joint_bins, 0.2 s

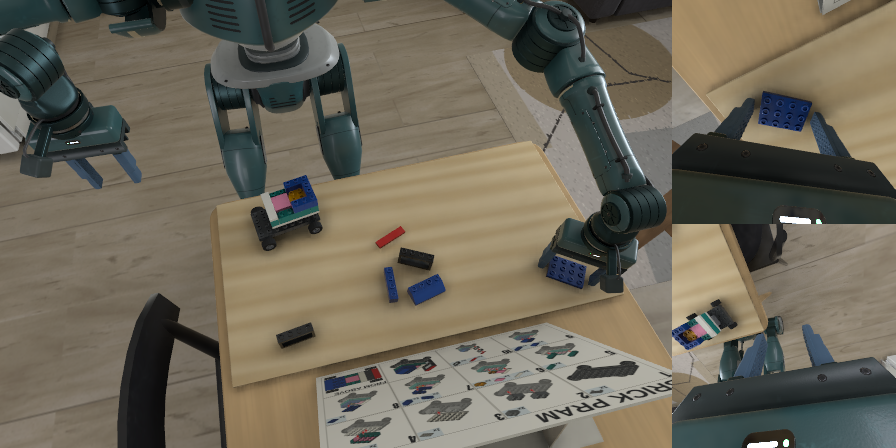R joints 98 71 -85 129 -80 98 -120, 340 -271 242, 0 0 -100, -2 -100 0, 50. L joints 70 47 -82 46 85 -75 -36, 552 470 23, 0 0 -100, -57 -82 0, 79. Torso joints 345. Base. Camera 793 21 752, -50 5 -86, 18 98 -4

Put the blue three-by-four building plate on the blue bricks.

128 128 128 128 128 128 128 117 128 128 128 128 128 128 128 119 128 128 128 128
